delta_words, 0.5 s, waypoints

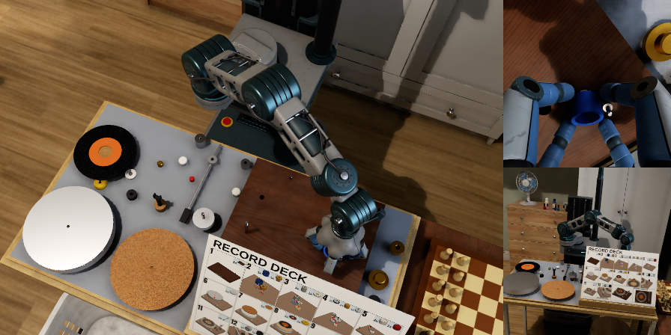R 217 1222 391, 0 100 0, -34 0 -94, 51, tips 0 -35 157, 35 0 157, 0 35 157, -35 0 157. Base. Camera 2053, 1 89 45, 100 -1 0

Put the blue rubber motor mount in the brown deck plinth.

R right 3 away 1 close 25t500507498i489500497m500489497r511500497 B500500500
